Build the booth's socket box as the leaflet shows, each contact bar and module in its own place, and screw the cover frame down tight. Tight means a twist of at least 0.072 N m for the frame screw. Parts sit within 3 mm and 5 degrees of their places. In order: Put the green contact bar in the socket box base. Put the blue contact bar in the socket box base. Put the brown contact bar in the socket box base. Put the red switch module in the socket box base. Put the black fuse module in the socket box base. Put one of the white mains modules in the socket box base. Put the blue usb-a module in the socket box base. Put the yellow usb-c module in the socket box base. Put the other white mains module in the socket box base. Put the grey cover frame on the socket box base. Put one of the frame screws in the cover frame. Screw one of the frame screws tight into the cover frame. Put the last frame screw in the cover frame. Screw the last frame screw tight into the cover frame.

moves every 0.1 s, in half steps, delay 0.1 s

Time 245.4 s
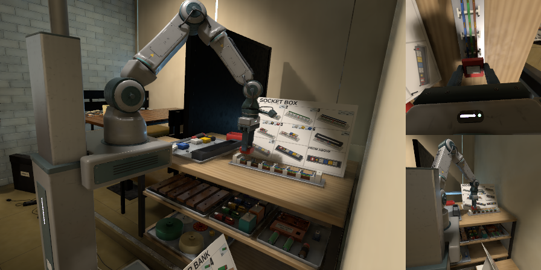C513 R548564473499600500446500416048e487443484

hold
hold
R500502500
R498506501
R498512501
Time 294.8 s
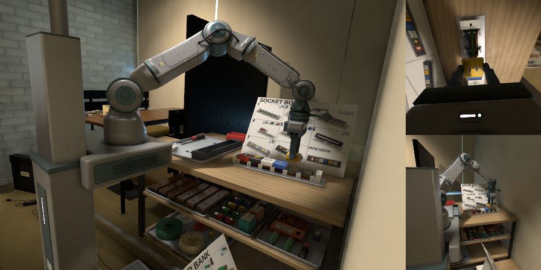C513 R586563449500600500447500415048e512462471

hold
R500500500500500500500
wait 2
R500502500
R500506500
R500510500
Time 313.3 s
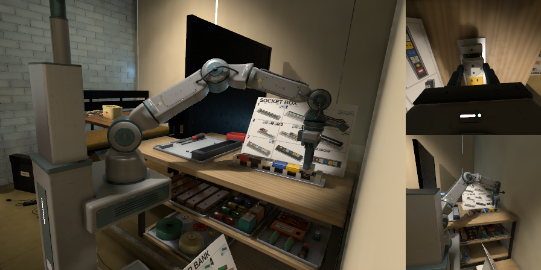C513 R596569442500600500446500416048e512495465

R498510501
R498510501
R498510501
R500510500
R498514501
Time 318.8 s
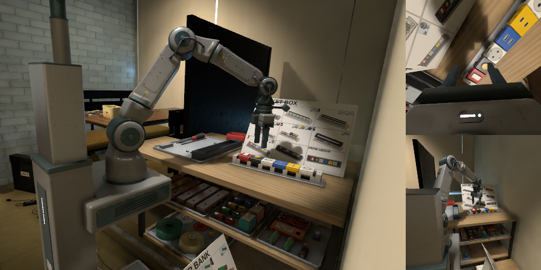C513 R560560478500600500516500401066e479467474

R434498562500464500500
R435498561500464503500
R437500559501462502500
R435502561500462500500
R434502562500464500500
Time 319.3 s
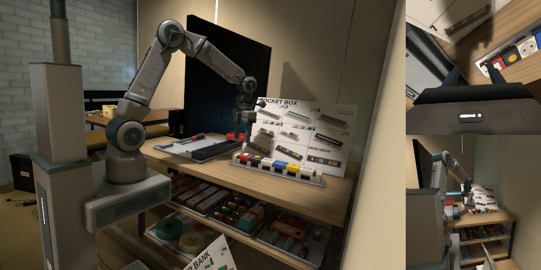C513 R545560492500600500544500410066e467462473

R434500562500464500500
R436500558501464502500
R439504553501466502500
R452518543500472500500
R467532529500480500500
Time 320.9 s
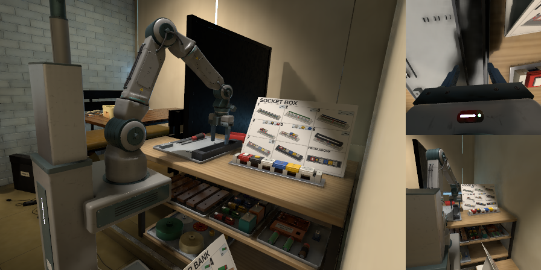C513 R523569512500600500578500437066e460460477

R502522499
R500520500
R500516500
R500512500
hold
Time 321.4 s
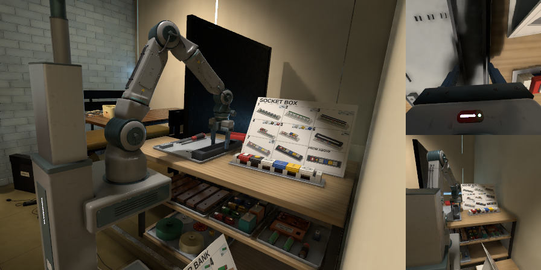C513 R523575512500600500578500437066e463462479

hold
R500500500
R500500500499500498460
R500500500499500498460
R500500500500500500460
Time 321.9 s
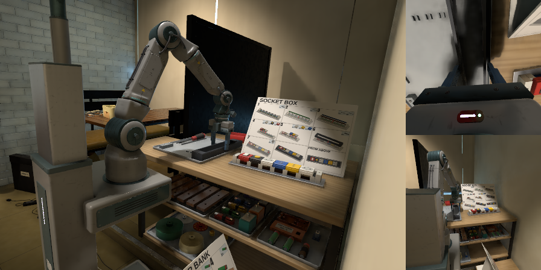C513 R524575512500600500578500437057e463462479

R500500500500500500490
R500500500500500500490
R500500500500500500490
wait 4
R500488500
R500472500
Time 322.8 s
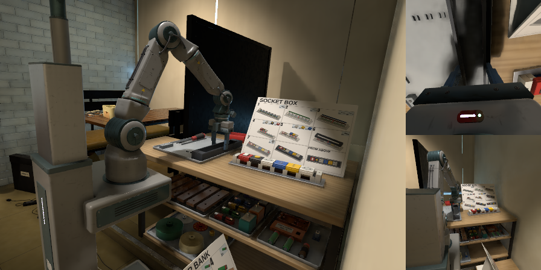C513 R523575512500600500578500437058e463462479

R501450502
R500438500
R495434494500502500500
R487438482501504502500
R472454466501510502500
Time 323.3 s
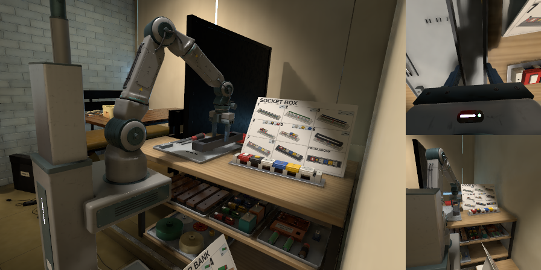C513 R523564512500600500578500437058e458459474

R461474451500514500500
R451486441500516500500
R448490437500516500500
R451492437498518501500
R459494441498520501500
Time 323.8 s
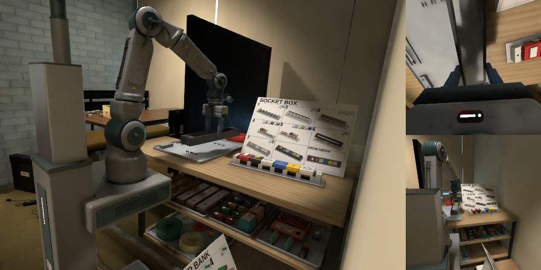C513 R514557500500600501570500429058e448454461

R480494453498524501500
R501494462500528500500
R520498470500530500500
R528500474500532500500
R532500479500532500500
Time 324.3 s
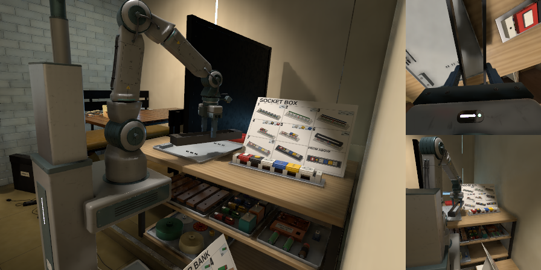C513 R510556489500600500553500415058e442453453

R532498479500534500500
R532498479500534500500
R533500481500532500500
R533500481500532500500
R533498481500534500500
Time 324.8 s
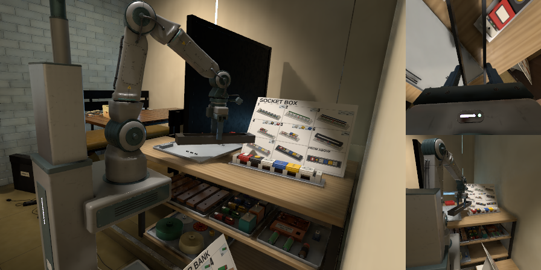C513 R518556483500600500526500404058e446454456

R532496479500534500500
R532498479499532498500
R533500478499532498500
R533500481500534500500
R532500479500534500500
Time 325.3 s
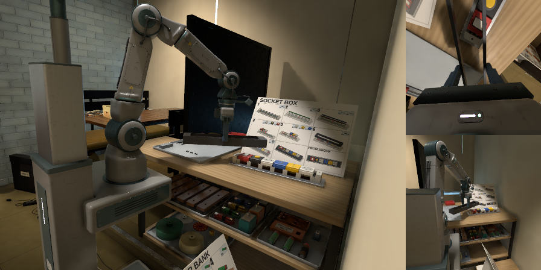C513 R525556479500600500500500400058e451455459

R532502479500534500500
R530502480500532500500
R530500480500532500500
R532498479500532500500
R533498481500534500500
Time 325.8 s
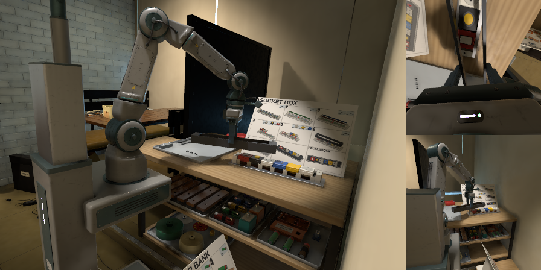C513 R533557473499600500468500405058e457456463

R537498480500530500500
R545500477499524498500
R558500477499516498500
R569502479500508500500
R576502478
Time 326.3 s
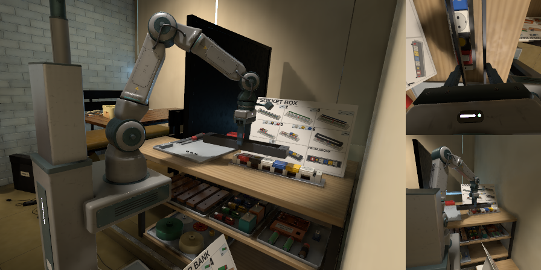C513 R542557468500600500448500415058e465459467

R578502474
R578502474
R578502477
R570504477
R557508480
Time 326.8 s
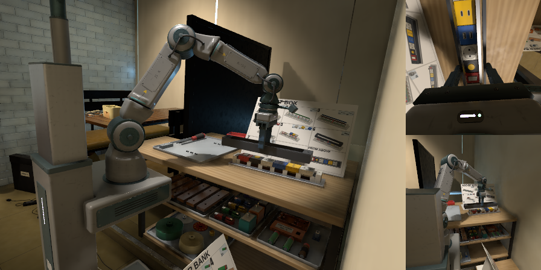C513 R561558462499600500446500416058e482468470

R536516485
R519518496
R506512501
hold
hold
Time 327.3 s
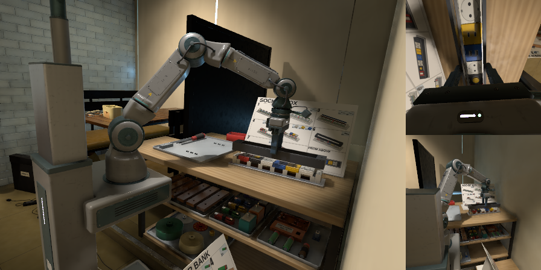C513 R572561459499600500446500416058e490473470

hold
hold
R500504497
R499510496499502498500
R499514496
R499512498
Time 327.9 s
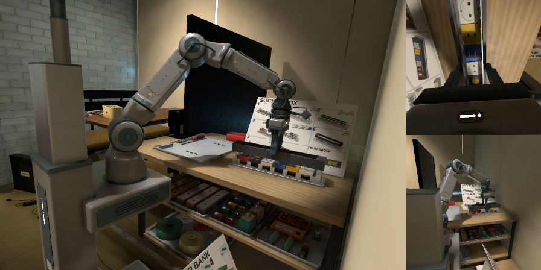C513 R572563458500600500446500416058e490473470

R499510498
R499508498
R500504500
hold
hold
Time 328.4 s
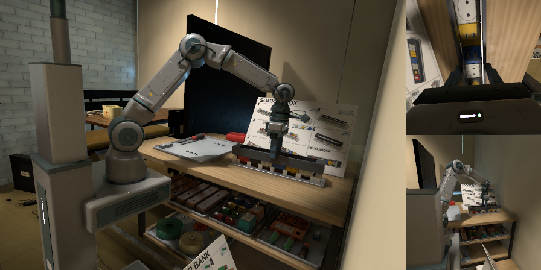C513 R572565458500600500445500416058e491474470

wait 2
R499500498
hold
R499502498
R500504500
R499508498
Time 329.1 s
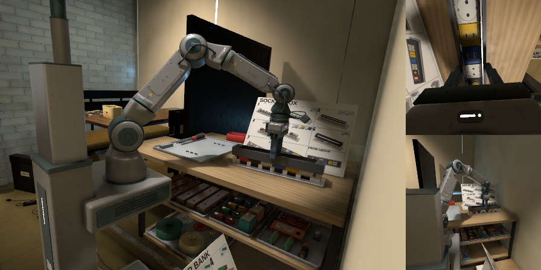C513 R572566458500600500445500416058e491474470

R499508498
R499508498
R499512498501500502500
R500498500500500500500
R499498498498500501500
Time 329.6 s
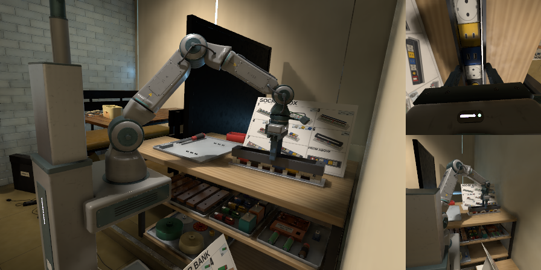C513 R572567458501600500446501416058e491474470

R500494500
hold
hold
hold
R498496501
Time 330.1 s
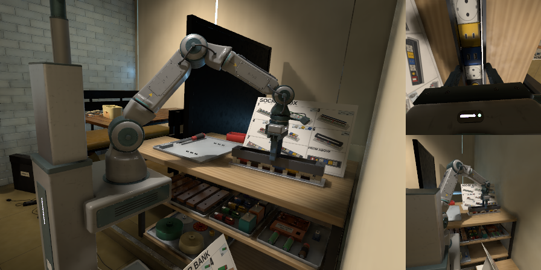C513 R572567457500600500446500416058e491474470

R500496503501500502500
hold
hold
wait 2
R500500500
R500502500
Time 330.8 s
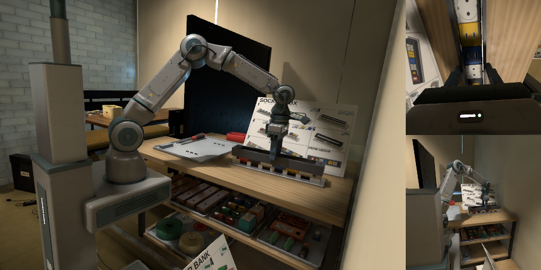C513 R572567458500600501446500416058e491474470

R500504500
R501506502
R501508502
R500508500
R500508500
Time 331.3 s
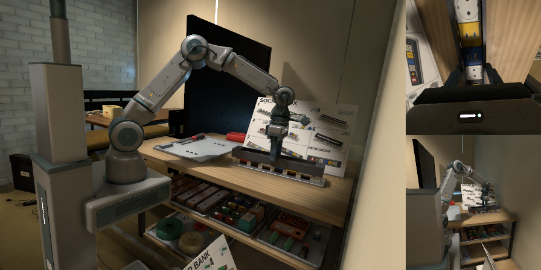C513 R572568458500600501446500416058e492475470

R499508498
R499510498
R499510498
R499510498
R499508498
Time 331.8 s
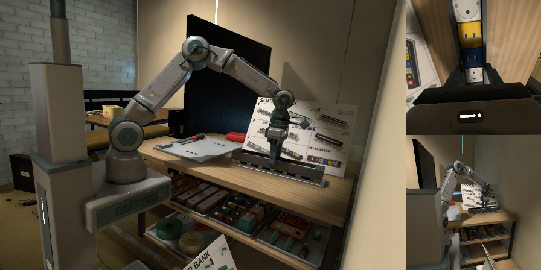C513 R572571458500600501446500416058e493476471

R500508500
R498508501
R498508501
R498508501
R500508500
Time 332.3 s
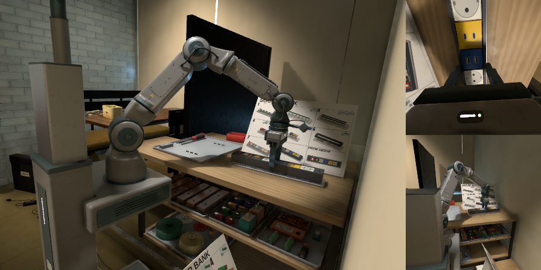C513 R572573458500600501446500416058e494476471

R500508500
R500510500
R500514500
R500498500
hold
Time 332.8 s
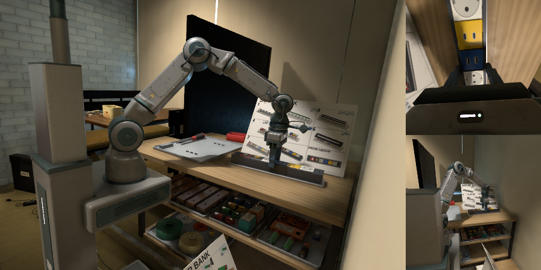C513 R572574458500600500446500416058e494477471

R500498500500500500500
hold
hold
hold
R500502500
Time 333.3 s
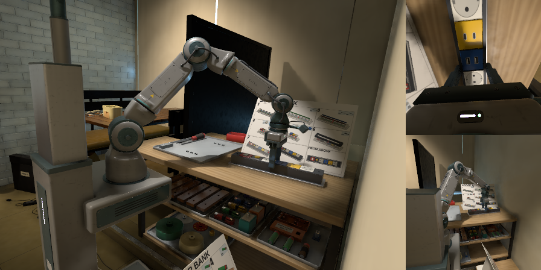C513 R572574458500600500446500416058e494477471

R500504500
R500508500
R500510500
hold
hold
R500506500
R500502500500500500514
R500500500500500500508
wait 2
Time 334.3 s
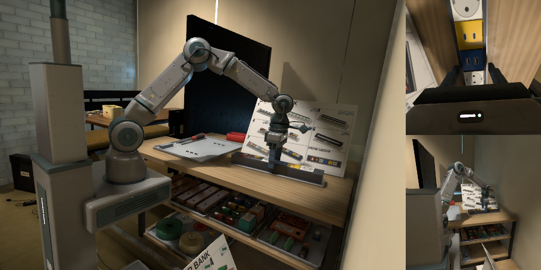C513 R572574458500600500446500416066e494477471

hold
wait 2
R500484500
R500468500
R494452505500496500500
R483450510500494500500
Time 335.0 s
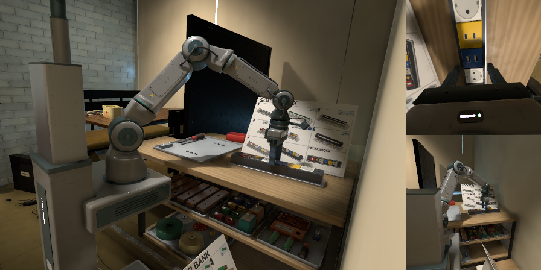C513 R572571458500600500446500416066e493476471

R462458523500486500500
R441472534500478500500
R425488543500472500500
R418498544500470500500
R417500546500468500500
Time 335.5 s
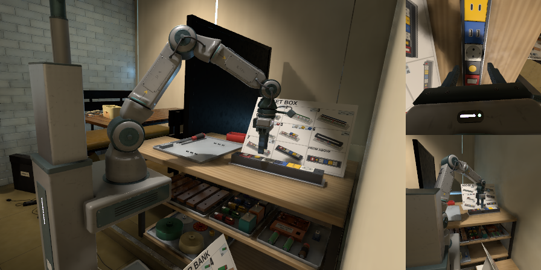C513 R559563465500600500461500408066e481467470

R417500549500468500460
R418500551498468501460
R418500551500470503461
R419498552501468502500
R418498551501468502500
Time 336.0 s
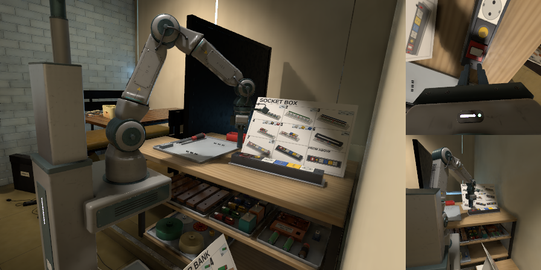C513 R539563478500600500487500401016e465460468

R418498551500468500500
R418500551500470500500
R418500551500470500500
R419500548500468500500
R419500548500468503500
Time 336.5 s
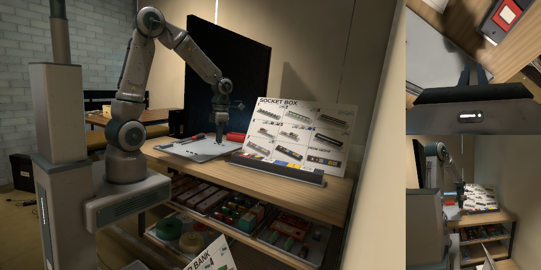C513 R518563491501600500514500401016e452455462

R417500549500468503500
R417500552500468500500
R415500550500468500500
R417498549500470500500
R420500547501470502500
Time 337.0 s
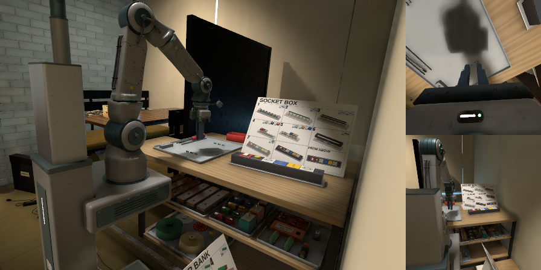C513 R499563502501600500539499408016e443453457

R420500547501468502500
R417500546501468502500
R414500549500468500500
R414500549500468500500
R419502548501470502500
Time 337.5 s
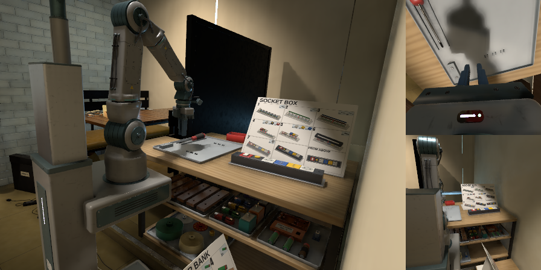C513 R479563514500600500562500422016e439453455

R428508544501472502500
R445524533501478502500
R464538522500486500500
R484542512
R496538505500498500500
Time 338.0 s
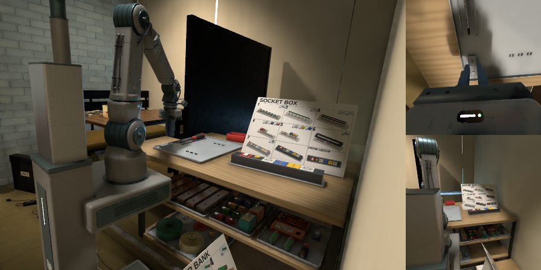C513 R463568524501600500578500437016e438453460

R501526502
R500516500
R500506500
R500504500
hold
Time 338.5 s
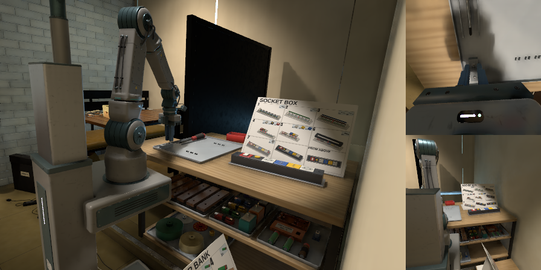C513 R463573525500600500578500437016e440454464

R500502500
R500502500
hold
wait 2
R500502500
R502506499
